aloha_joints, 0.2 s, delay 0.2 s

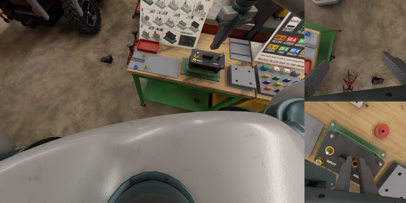R joints 83 70 -73 114 91 -100 -134, 514 -422 156, 0 0 -100, -3 -100 0, 16. L joints 107 39 -90 85 -77 102 -133, 657 267 294, 0 0 -100, 0 100 0, 128. Torso joints 683. Head -10 69. Camera 110 -11 555, 35 -6 -93, -17 -98 0
[1.874, 0.687, -1.567, 1.485, -1.352, 1.783, -2.319, 1.00, 1.441, 1.213, -1.279, 1.990, 1.597, -1.739, -2.334, 0.13, 0.683, -0.176, 1.201]

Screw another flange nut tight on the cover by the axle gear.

[1.874, 0.686, -1.568, 1.483, -1.353, 1.783, -2.321, 1.00, 1.390, 1.335, -1.270, 1.917, 1.574, -1.701, -2.800, 0.00, 0.683, -0.176, 1.201]
